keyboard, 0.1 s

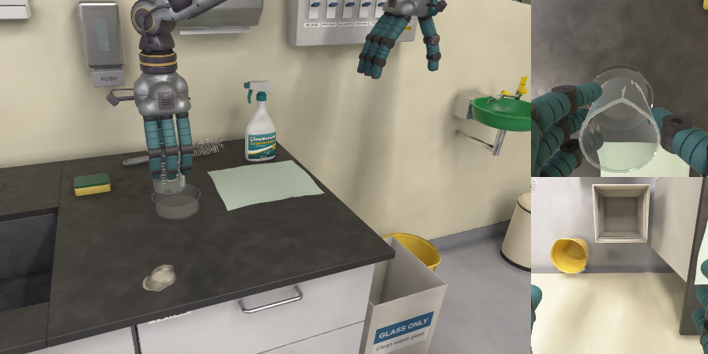R 419 254 1258, 0 100 0, -93 0 -37, 202, tips 0 -119 232, 37 116 235, 0 116 235, -37 116 235. L -240 453 958, 0 100 1, -36 -1 93, 72, tips 0 52 232, 37 -34 234, 0 -49 235, -37 -35 234. Camera 1444, 1 46 89, 100 -3 0

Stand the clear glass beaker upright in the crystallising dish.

L> d6 f2 w2 x15
